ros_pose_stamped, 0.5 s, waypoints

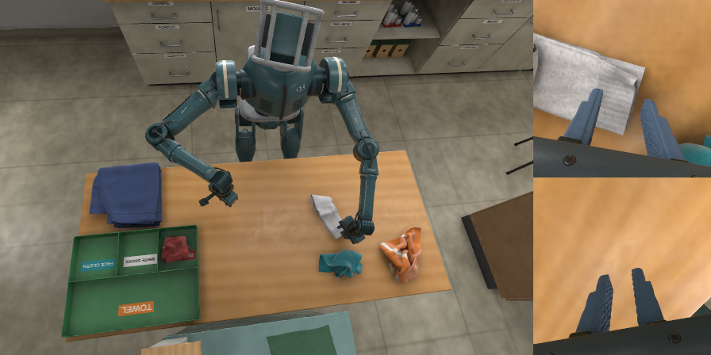R 445 -258 162, 0 0 -100, -71 -71 0, 22. L 599 260 27, -12 -5 -99, 90 42 -13, 41. Base. Camera 828 -223 1323, -37 12 -92, 12 99 8
right_pose: {position: {x: 0.4448, y: -0.2579, z: 0.1618}, orientation: {x: 0.924, y: -0.383, z: 0.001, w: 0.001}}
right_gripper: {position: 0.0221}
left_pose: {position: {x: 0.5994, y: 0.2602, z: 0.0273}, orientation: {x: -0.534, y: -0.843, z: 0.055, w: 0.039}}
left_gripper: {position: 0.0415}
base: {forward: 0.0000, left: 0.0000, turn_left: 0.000}

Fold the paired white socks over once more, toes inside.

left_pose: {position: {x: 0.5982, y: 0.2569, z: 0.0192}, orientation: {x: -0.534, y: -0.843, z: 0.055, w: 0.039}}
base: {forward: -0.0001, left: -0.0001, turn_left: 0.000}
